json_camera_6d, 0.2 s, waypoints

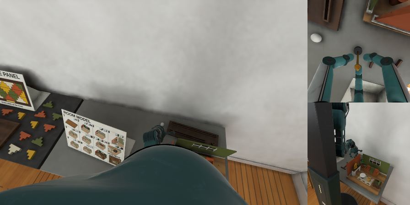R 20 246 853, 0 56 83, -47 74 -49, 28, tips 0 -23 152, 19 11 152, -19 11 152. Base. Camera 922, 0 -55 -83
{"arm": {"position": [0.020, 0.246, 0.853], "rotation": [0.885, 0.388, -0.257, -0.465, 0.735, -0.493], "gripper": 0.028, "thumb": [0.000, -0.023, 0.152], "index": [0.019, 0.011, 0.152], "middle": [-0.019, 0.011, 0.152]}, "base": [0.000, 0.000, 0.000]}

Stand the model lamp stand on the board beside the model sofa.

{"arm": {"position": [0.020, 0.256, 0.868], "rotation": [0.885, 0.388, -0.257, -0.465, 0.737, -0.490], "gripper": 0.020, "thumb": [0.000, -0.020, 0.151], "index": [0.015, 0.009, 0.151], "middle": [-0.015, 0.009, 0.151]}, "base": [0.000, 0.000, 0.000]}
